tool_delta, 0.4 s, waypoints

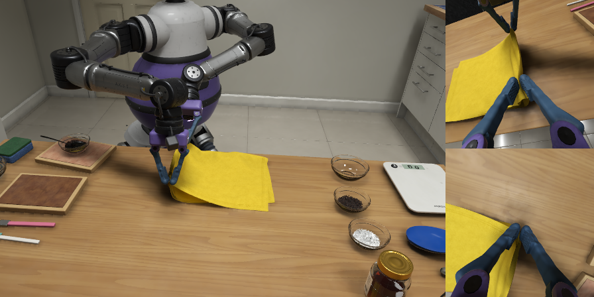R -119 528 706, -2 97 -26, -100 0 6, 2. L -103 526 896, -7 58 -81, -100 0 9, 3. Camera 1356, 1 53 85, 100 -2 0

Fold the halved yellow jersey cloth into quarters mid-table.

R489535534499498502502 L471536522486506509502
